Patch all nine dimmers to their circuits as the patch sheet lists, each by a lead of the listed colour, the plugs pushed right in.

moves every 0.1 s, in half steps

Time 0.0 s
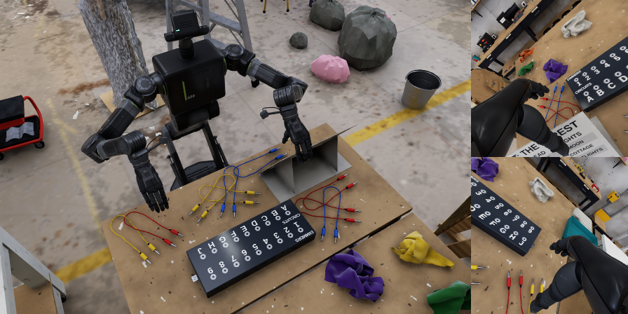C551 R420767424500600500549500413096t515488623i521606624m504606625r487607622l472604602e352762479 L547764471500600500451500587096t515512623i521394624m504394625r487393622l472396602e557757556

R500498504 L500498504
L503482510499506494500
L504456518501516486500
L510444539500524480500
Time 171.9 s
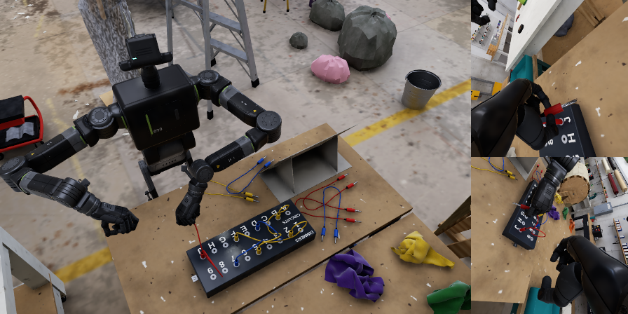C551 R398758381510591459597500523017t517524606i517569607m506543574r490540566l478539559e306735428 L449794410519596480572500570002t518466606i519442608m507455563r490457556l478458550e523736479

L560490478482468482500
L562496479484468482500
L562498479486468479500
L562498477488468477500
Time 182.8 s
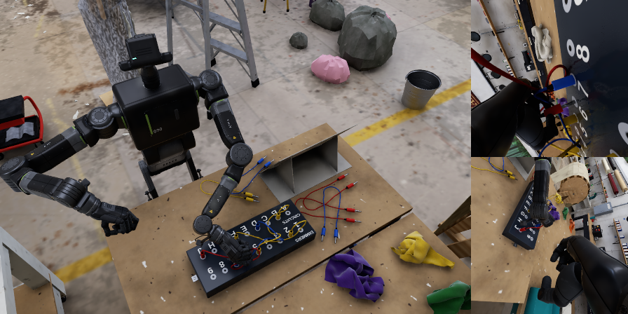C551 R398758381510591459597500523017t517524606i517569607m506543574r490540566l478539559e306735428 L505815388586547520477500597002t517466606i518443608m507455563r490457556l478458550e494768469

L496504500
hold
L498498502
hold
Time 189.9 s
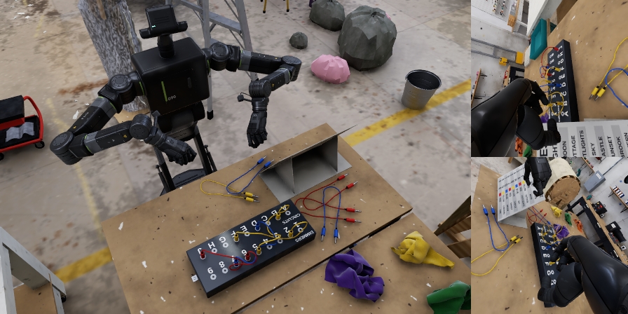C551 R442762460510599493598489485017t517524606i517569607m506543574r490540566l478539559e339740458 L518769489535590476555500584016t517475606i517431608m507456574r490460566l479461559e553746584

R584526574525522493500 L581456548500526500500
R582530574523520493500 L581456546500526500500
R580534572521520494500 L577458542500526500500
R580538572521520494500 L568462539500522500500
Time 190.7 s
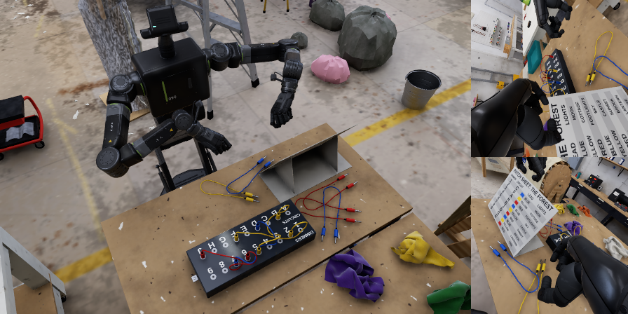C551 R476778489519596519590491457017t517524606i517569607m506543574r490540566l478539559e377755453 L540758501528590468574501568016t517475606i517431608m507456574r490460566l479461559e552738603

R573558561515514494500
R570564557514514497500
R568570553514514497500
R565574547514514495500e555558546
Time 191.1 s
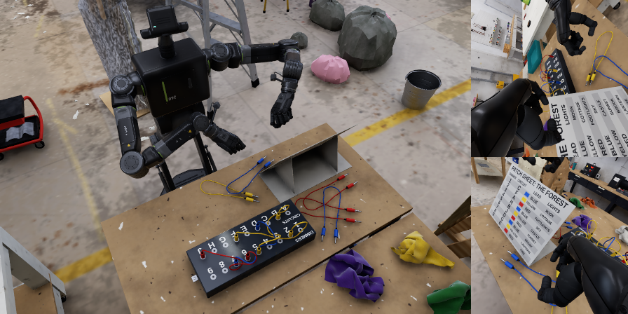C551 R491791501524593528585494447017t517524606i517569607m506543574r490540566l478539559e393768460 L541758501529590468573501568016t517475606i517431608m507456574r490460566l479461559e552738603

R563582542512512495500e545556547
R558588538512510495500
R556592534512510497500
R556592532510510497500
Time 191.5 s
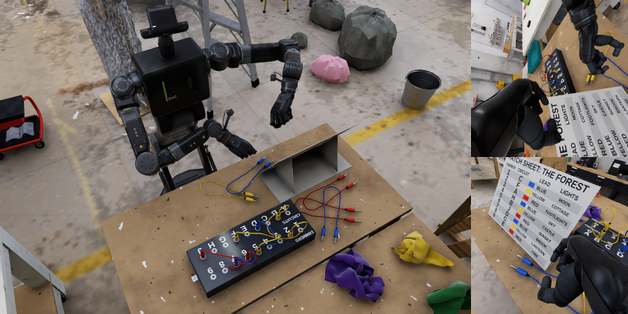C551 R504808510528590534580497441017t517524606i517569607m506543574r490540566l478539559e401779471 L540758501529590468573501568016t517475606i517431608m507456574r490460566l479461559e552738603

R554592533508508497500e534546559
R552594535508508497500e534540559
R548590533506508497500e533536561
R542584532504506498500e530534559
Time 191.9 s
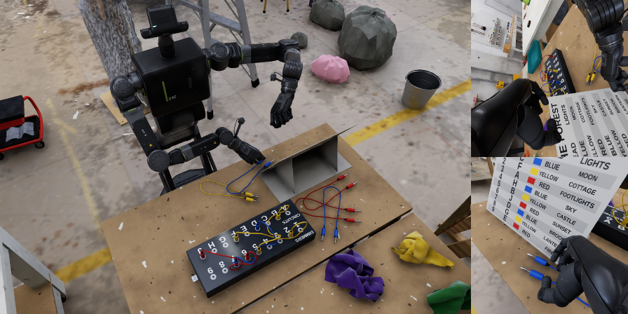C551 R516827517531587537577500436017t517524606i517569607m506543574r490540566l478539559e408788483 L540758501529590468573501568016t517475606i517431608m507456574r490460566l479461559e552738603

R522552520e518520538
hold
R498500498
hold
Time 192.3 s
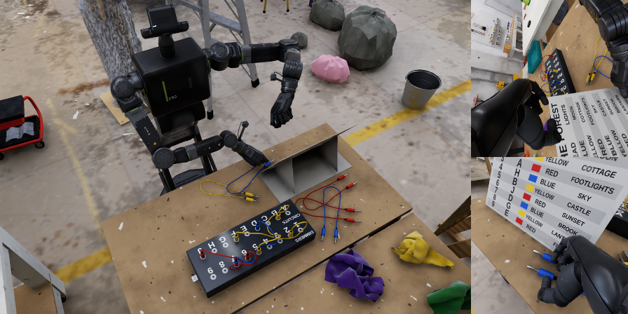C551 R519834520532587537576499435017t517524606i517569607m506543574r490540566l478539559e411790487 L540758501529590468573501568016t517475606i517431608m507456574r490460566l479461559e552738603

hold
hold
R498498498
R496498496502500500500 L496498498
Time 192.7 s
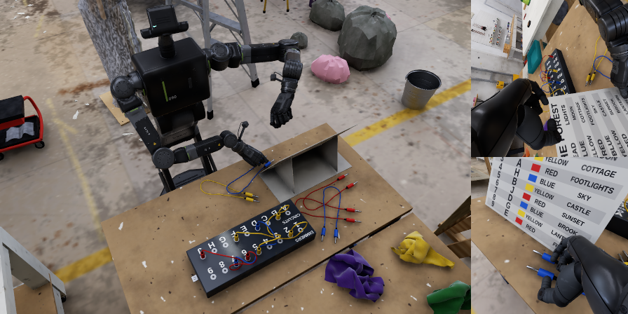C551 R519834520532587537576499435017t517524606i517569607m506543574r490540566l478539559e411790487 L540758501529590468573501568016t517475606i517431608m507456574r490460566l479461559e552738603

L494498497
hold
R498498498
hold
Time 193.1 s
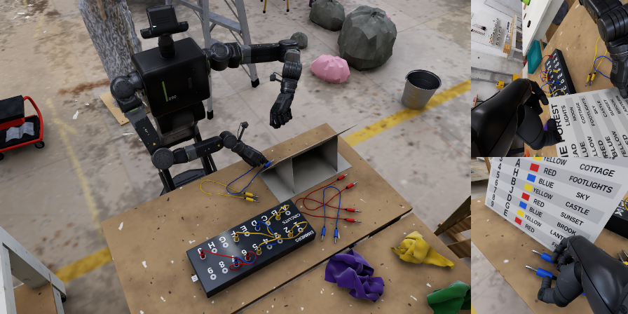C551 R519834519532587538576500435017t517524606i517569607m506543574r490540566l478539559e410790487 L540758500529590468573501568016t517475606i517431608m507456574r490460566l479461559e552738602

hold
R496516504500506500500
R495532507500510498500
R493538507
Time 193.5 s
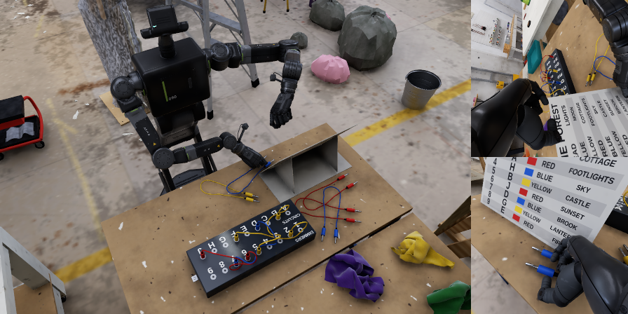C551 R519838520534587537573500432017t517524606i517569607m506543574r490540566l478539559e410792489 L540758500529590468573501568016t517475606i517431608m507456574r490460566l479461559e552738602

R494530501500504500500
R494520501
R494514503
L498498498
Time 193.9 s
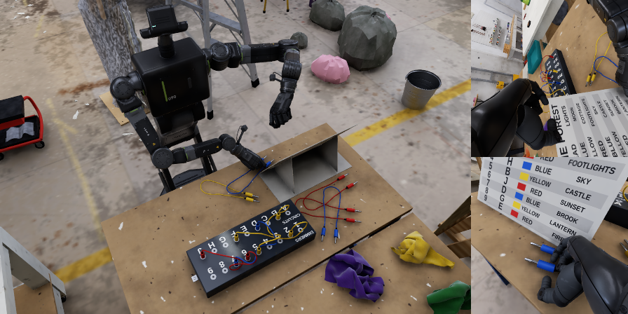C551 R517842520535587536573499431017t517524606i517569607m506543574r490540566l478539559e408794492 L540758500529590468573501568016t517475606i517431608m507456574r490460566l479461559e552738602

R498510502i499501501
hold
hold
hold
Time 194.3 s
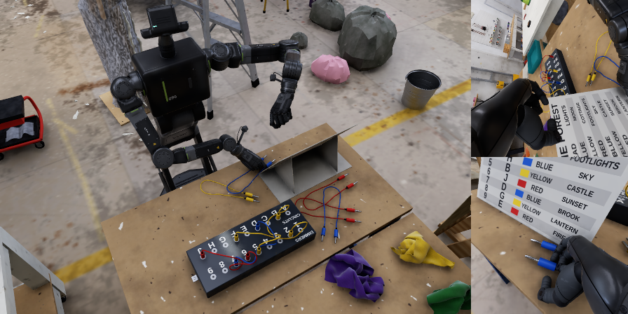C551 R518842520534587536573500431017t517524606i517569608m506543574r490540566l478539559e408795492 L540758500529590468573501568016t517475606i517431608m507456574r490460566l479461559e552738602

hold
hold
hold
hold
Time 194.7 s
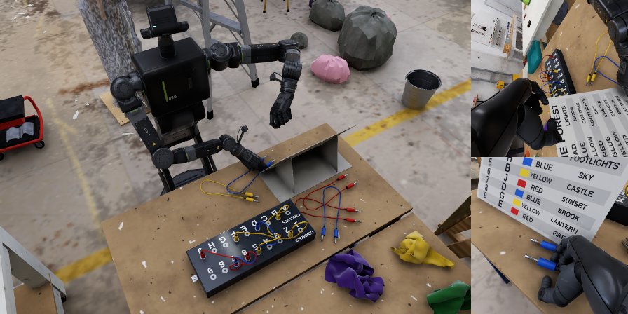C551 R518842520534587536573500431017t517524606i517569608m506543574r490540566l478539559e408795492 L540758500529590468573501568016t517475606i517431608m507456574r490460566l479461559e552738602

hold
Rm501500501
Rt500503500i501497500
Rt500505500i501495500
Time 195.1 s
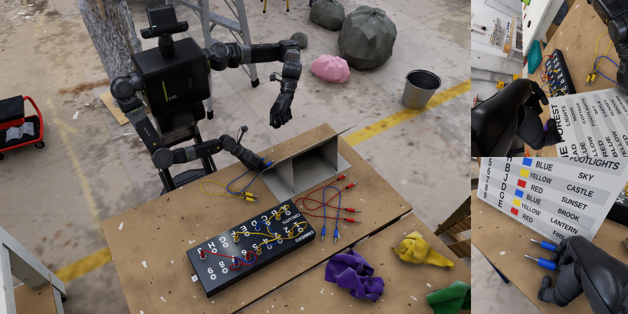C551 R518842520534587536573500431015t518526606i517568608m507543575r490540566l478539559e408794492 L540758500529590468573501568016t517475606i517431608m507456574r490460566l479461559e552738602

Rm499500500
Ri499500500m499500500
Rt500502500
Ri500501500
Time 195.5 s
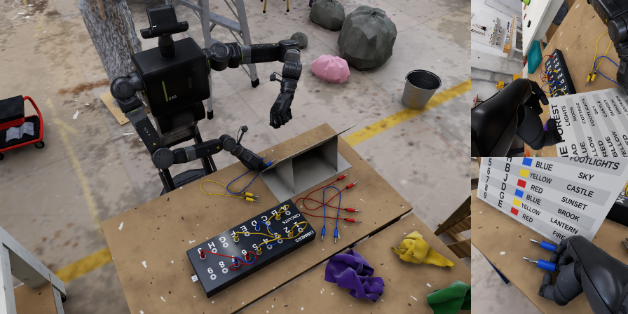C551 R518842520534587536573500431010t518530606i517567608m506543574r490540566l478539559e408794492 L540758500529590468573501568016t517475606i517431608m507456574r490460566l479461559e552738602

Rt500503500
Rt500503500
Rt500503500
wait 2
Rt500501500
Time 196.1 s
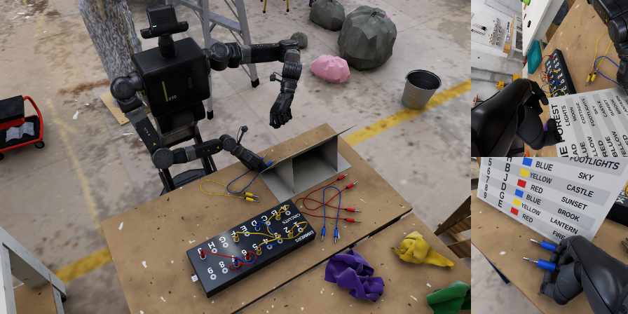C551 R518842520534587536573500431006t518534606i518567608m506543574r490540566l478539559e408794492 L540758500529590468573501568016t517475606i517431608m507456574r490460566l479461559e552738602

Rt500501500
Rt500500501
Rt500501498i500495498m500500499r500500499
Rt501507495i502489495m500500497r500500497l501501498
Rt502514492i503484492m500500497l501501497
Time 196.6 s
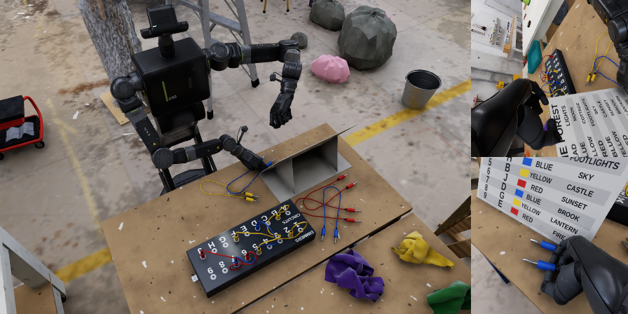C551 R518842520534587536573500431002t518536605i518562606m506543572r490540564l479539558e408794492 L540758500529590468573501568016t517475606i517431608m507456574r490460566l479461559e552738602

Rt501512494i502488494m500500497r500500497
Rt501512494m500500497r500500497l501500498
Rt501512494i502488495m500500497r500500497l500500498
Rt502513493i503487494m500500497r500500497l500500498
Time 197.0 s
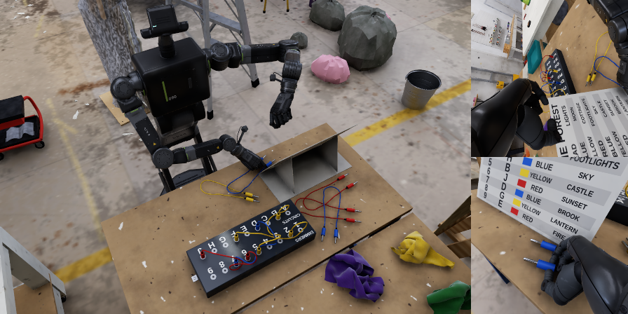C551 R518842520534587536573500431001t518537605i518562607m506543568r490540561l479540555e408795492 L540758500529590468573501568016t517475606i517431608m507456574r490460566l479461559e552738602

Ri503486493m500500497r500500497l500500498
Rt502514491i503485492m500500497l500501498
Rt501515491m500500497r500501498l500501498
R498480500i499484491l500501498
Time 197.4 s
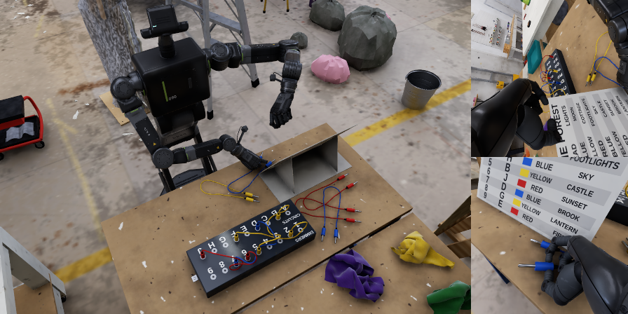C551 R518842520534587536573500431000t516536606i527560607m506543565r490541558l479541552e408795492 L540758500529590468573501568016t517475606i517431608m507456574r490460566l479461559e552738602

R498454500500496500500t502516490i494486492m500501498r499501498e506484479
R487422491498492498500e498472458
R468402479498488498500i502484491m500501499r500501499l500501499e483462437
R448390465498486498500e466454425
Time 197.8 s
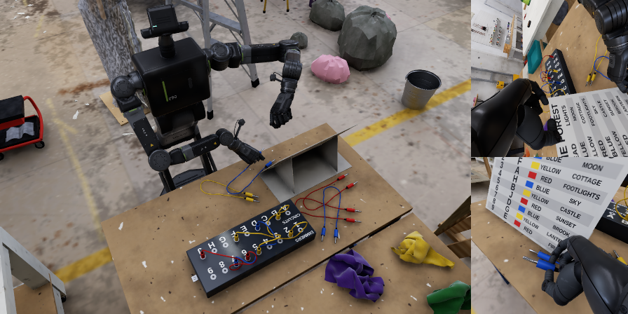C551 R514827518533587537576498436001t517537606i520561607m506544563r490542556l478541551e407790484 L540758500529590468573501568016t517475606i517431608m507456574r490460566l479461559e552738602

R433390453500484498500
R422392446500482496500r499501499
R417396442498482496500
R416400445497484494500e422436428
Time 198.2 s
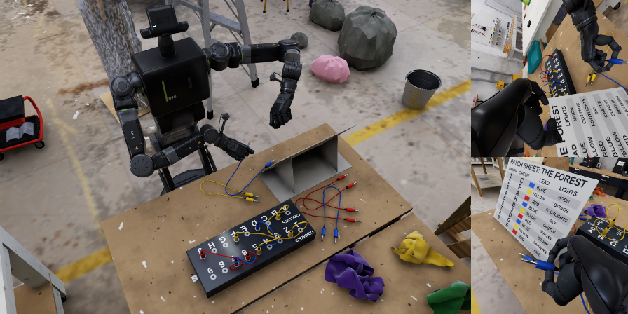C551 R499806507531587539583495444001t517537606i522561608m506545563r490543556l478542551e394780469 L540758500529590468573501568016t517475606i517431608m507456574r490460566l479461559e552738602

R415400443497484492500
R413400443497484490500
R413402441497484490500
R411400439495486490500t504516490
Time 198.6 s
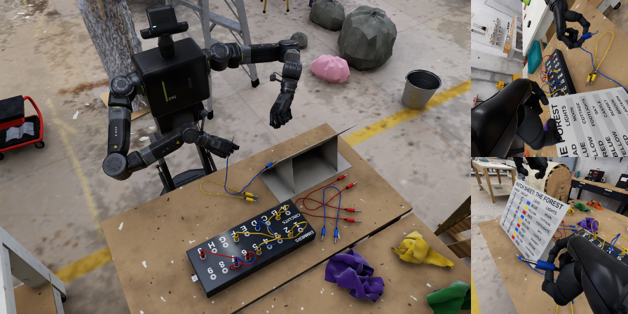C551 R482786495533586540588488453001t517537606i522561608m506545563r489543556l478542551e375766457 L540758500529590468573501568016t517475606i517431608m507456574r490460566l479461559e552738602

R411402441495486488500
R411402441495488488500e386420490
R411402441493488487500
R413402441491490487500
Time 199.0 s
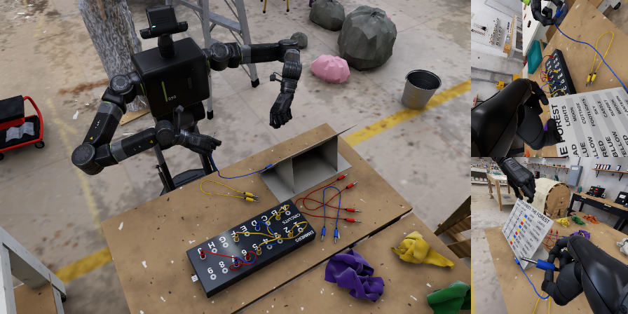C551 R465767483537585538590479462001t517537606i522561608m506545563r489543556l478542551e353751455 L540758500529590468573501568016t517475606i517431608m507456574r490460566l479461559e552738602

R413402441491490487500
R413400441489492487500
R415400443485492490500
R418400444483494490500
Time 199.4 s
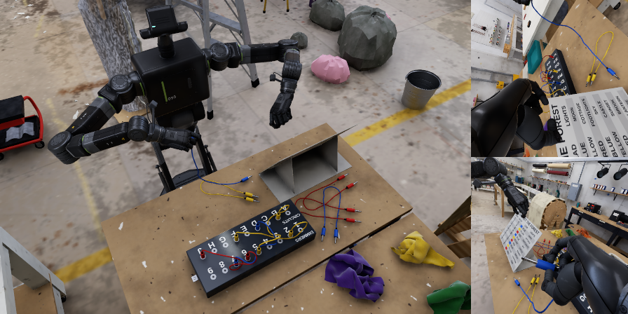C551 R448748471541585532590468469001t518537606i522561608m506545563r489543556l478542551e334741461 L540758500529590468573501568016t517475606i517431608m507456574r490460566l479461559e552738602

R420400446481496490500
R428408451481498492500
R439418458483498494500
R452432467485498496500
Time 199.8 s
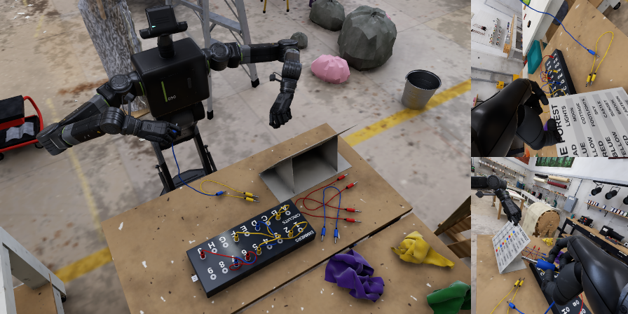C551 R435730462546586522588460475001t518537606i522561608m506545563r489543556l478542551e324735467 L540758500529590468573501568016t517475606i517431608m507456574r490460566l479461559e552738602

R461444474486500497500
R470452479488500497500
R474458483488500497500
R476462484490502499500
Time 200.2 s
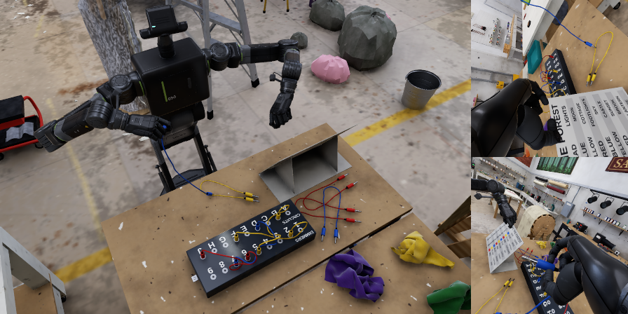C551 R429721457547587514587456479001t518537606i522561608m506545563r489543556l478542551e321733469 L540758500529590468573501568016t517475606i517431608m507456574r490460566l479461559e552738602

R478462486490502499500
R481462488490502499500e498484500
R483464490490500499500t505516490
R483464490490502501500
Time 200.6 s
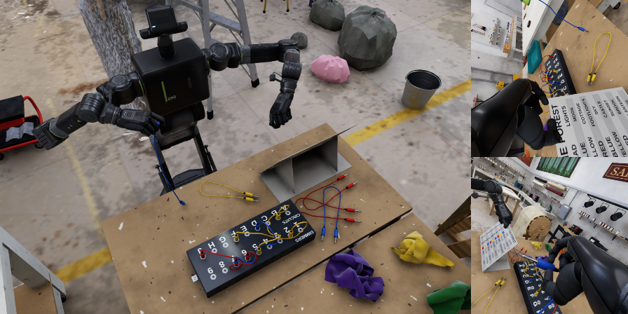C551 R425714454548587508587454481001t519537606i522561608m506545563r489543556l478542551e321730469 L540758500529590468573501568016t517475606i517431608m507456574r490460566l479461559e552738602

R485464490490502501500
R485462490488502501500
R483462488488502501500
R483468488488502501500
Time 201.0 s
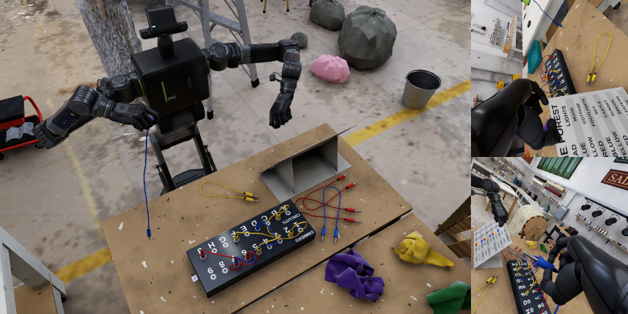C551 R421707452547588500587454483001t520537606i522561608m506545563r489543556l478542551e322728468 L540758500529590468573501568016t517475606i517431608m507456574r490460566l479461559e552738602

R480476484490502501500
R482492482488502501500
R484510482486502501500
R492540485482502504500
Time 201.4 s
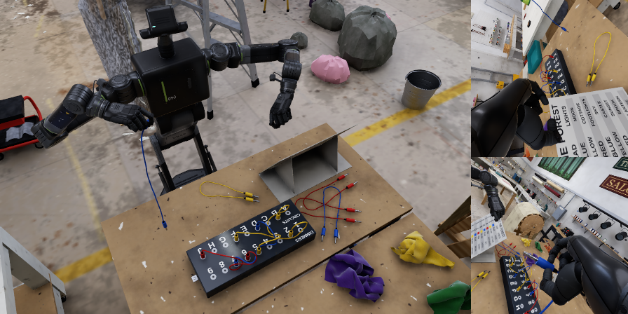C551 R418707448546588492587453486001t520537606i522561608m506545563r489543556l478542551e321728469 L540758500529590468573501568016t517475606i517431608m507456574r490460566l479461559e552738602

R503568486479504506500
R518594480473506511500
R531608469467508516500
R544614455466508520500e511514491
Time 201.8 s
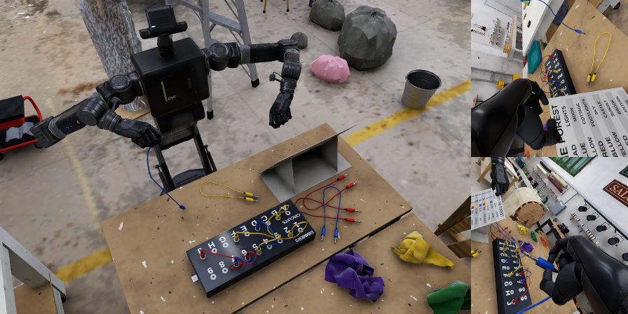C551 R422726442538588472591458491001t520537606i522561608m506545563r489543556l478542551e317732473 L539758500529590468573501568016t517475606i517431608m507456574r490460566l479461559e552738602

R553612446468506523500
R560608437472506525500
R565606433475506527500
R567602429477504529500
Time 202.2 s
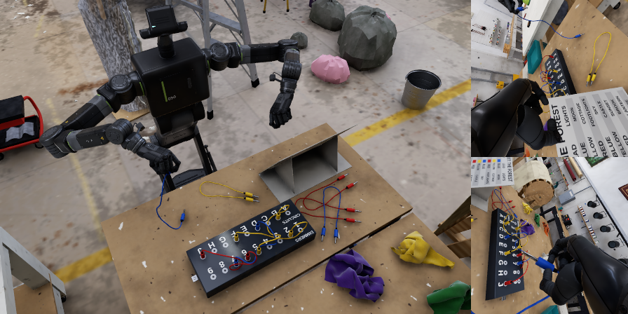C551 R434748428521587455596474494001t520537606i522561608m506545563r489543556l478542551e326737465 L540758500529590468573501568016t517475606i517431608m507456574r490460566l479461559e552738602

R569598428481504526500
R569596428482502524500
R571596426484502522500
R569594426484500520500e587532471
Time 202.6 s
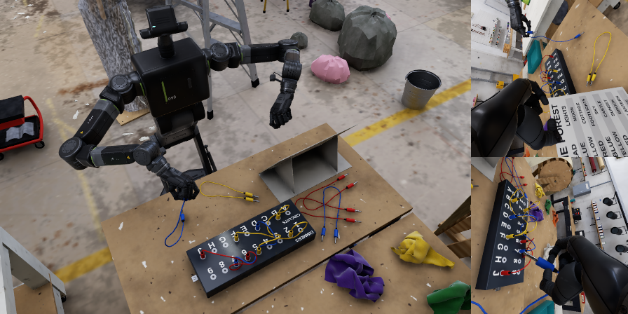C551 R447768413506583445599490495001t520537606i522561608m506545563r489543556l478542551e344744456 L540758500529590468573501568016t517475606i517431608m507456574r490460566l479461559e552738602

R569596426484500518500e588532477
R567598429481500514500e585536485
R563600433479500510500
R556606440477500507500
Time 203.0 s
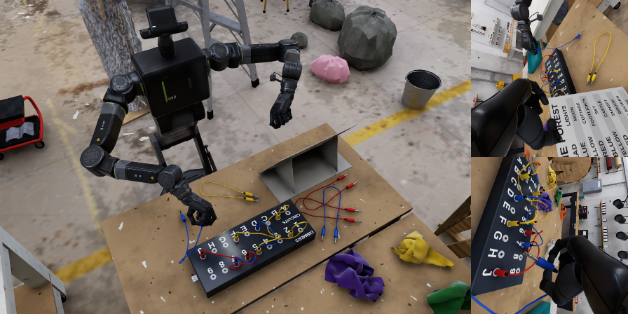C551 R461788398498576435600499496001t521537606i522561608m506545563r489543556l478542551e361751453 L540758500529590468573501568016t517475606i517431608m507456574r490460566l479461559e552738602

R549608447474500503500
R534606462480500502500
R520594478488500501500
R507564489
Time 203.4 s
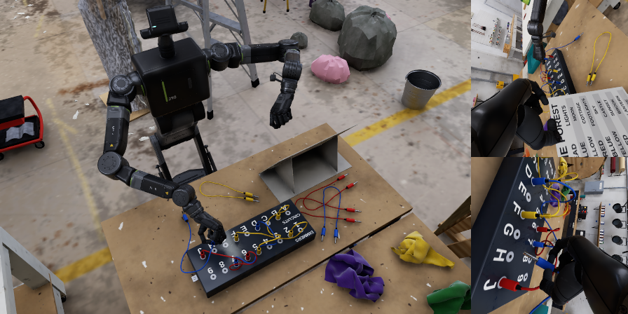C551 R467808391497568427600501497001t520537606i522561608m506545563r489543556l478542551e373762456 L540758500529590468573501568016t517475606i517431608m507456574r490460566l479461559e552738602

R502528496
R498504498500500498500t501516491i500484489
hold
hold
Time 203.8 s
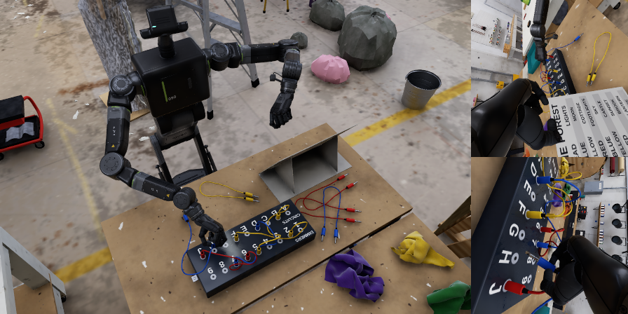C551 R467810391498568427600500497001t519537606i518561607m506545563r489543556l478542551e374764456 L540758500529590468573501568016t517475606i517431608m507456574r490460566l479461559e552738602

Ri503485491
hold
hold
Ri499484490
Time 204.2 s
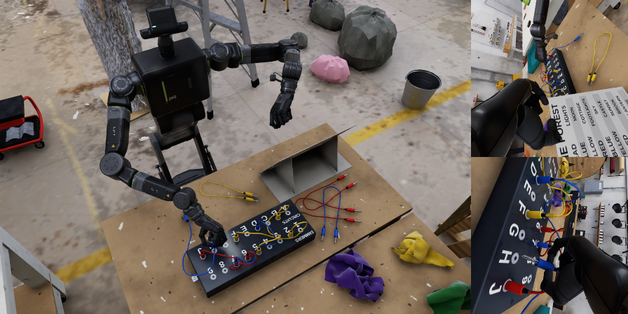C551 R467810391498568427600500497001t519537606i523561608m506545563r489543556l478542551e374764456 L540758500529590468573501568016t517475606i517431608m507456574r490460566l479461559e552738602

hold
hold
R496498500498500500500
R496502500488500505500
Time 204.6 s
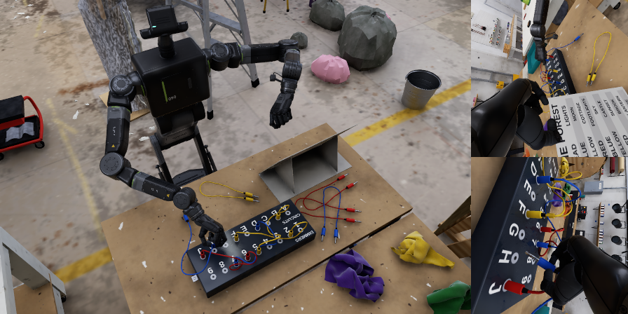C551 R467810391497567426600500497001t519537606i518561607m506545563r489543556l478542551e374764457 L540758500529590468573501568016t517475606i517431608m507456574r490460566l479461559e552738602

R494508501477498510500
R494510501471498513500
R492510499473498513500
R494510501483500510500
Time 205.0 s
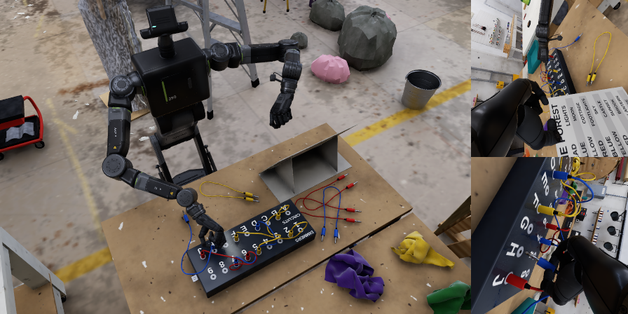C551 R466812390493553415600509497001t519537606i518561607m506545563r489543556l478542551e374769458 L540758500529590468573501568016t517475606i517431608m507456574r490460566l479461559e552738602

R496510500
R498510500498500500500
R498510500
R496508502
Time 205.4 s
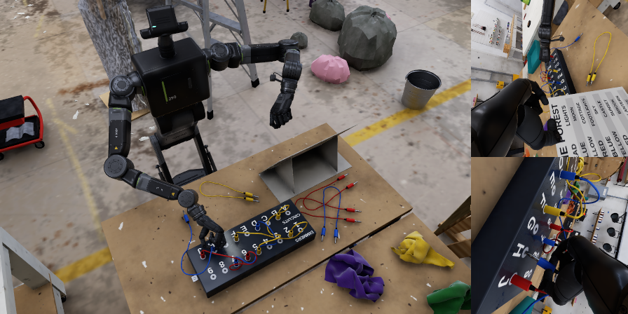C551 R466814390492551414599510497001t519537606i518561607m506545563r489543556l478542551e375770459 L540758500529590468573501568016t517475606i517431608m507456574r490460566l479461559e552738602

R498506504
R499504508
R499504512
R499504512
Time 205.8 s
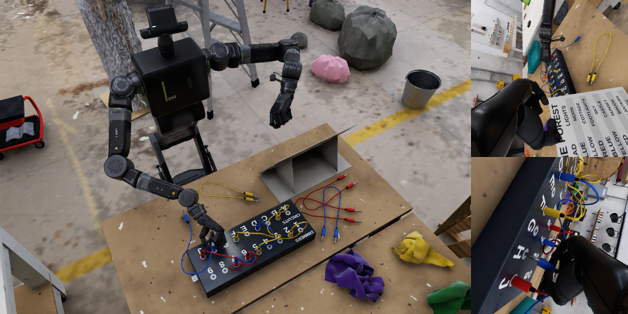C551 R467814391493551414600509497001t519537606i518561607m506545563r489543556l478542551e375771460 L540758500529590468573501568016t517475606i517431608m507456574r490460566l479461559e552738602

hold
R496506504
hold
hold
R496500504
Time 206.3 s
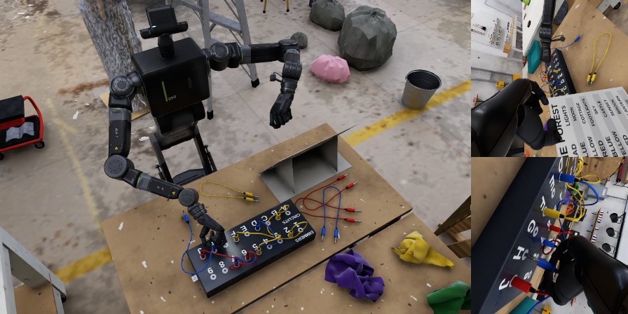C551 R467814391493551414600509497001t519537606i518561607m506545563r489543556l478542551e375771460 L540758500529590468573501568016t517475606i517431608m507456574r490460566l479461559e552738602

R496492504
R496484502
R498478500
hold
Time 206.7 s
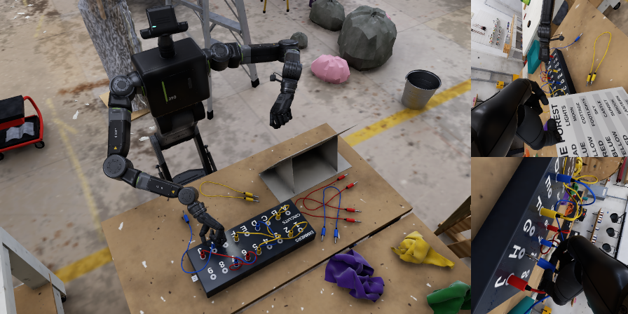C551 R467812392493551414600509497001t519537606i518561607m506545563r489543556l478542551e374770459 L540758500529590468573501568016t517475606i517431608m507456574r490460566l479461559e552738602

hold
R496496500t501516491
hold
hold
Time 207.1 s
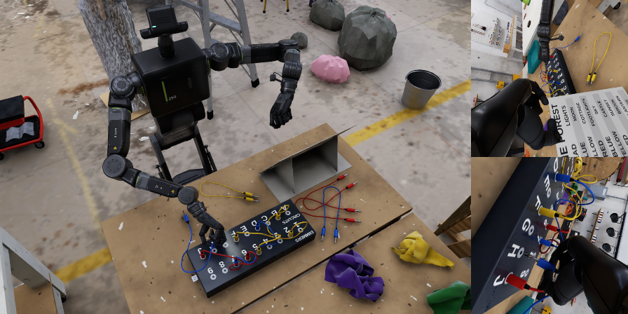C551 R467811392492551414599510497001t519537606i518561607m506545563r489543556l478542551e374770459 L540758500529590468573501568016t517475606i517431608m507456574r490460566l479461559e552738602

hold
R498500498498500498500
R497500494496500496500
R497502492496500496500
R495500492498500496500
